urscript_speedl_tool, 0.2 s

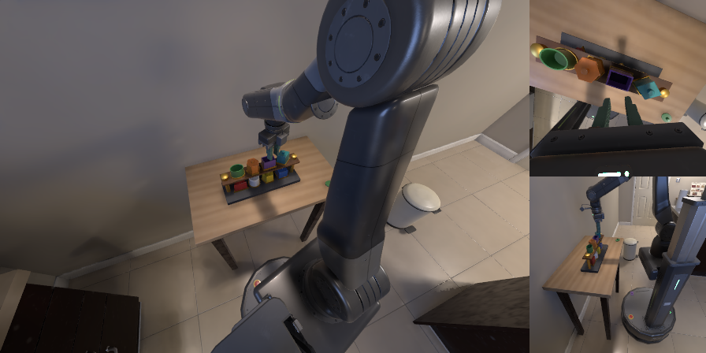R 32 488 483, -1 100 -1, 70 1 71, 25. Base. Head 54 52. Camera 1519, 0 79 61, 100 0 0

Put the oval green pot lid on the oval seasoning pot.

speedl(in_tool([-0.174, 0.190, 0.093, -0.02, -0.02, 0.35]), a=5)
rq_move(185)
set_base([0.000, 0.000, 0.00])
set_head([0.00, 0.00])
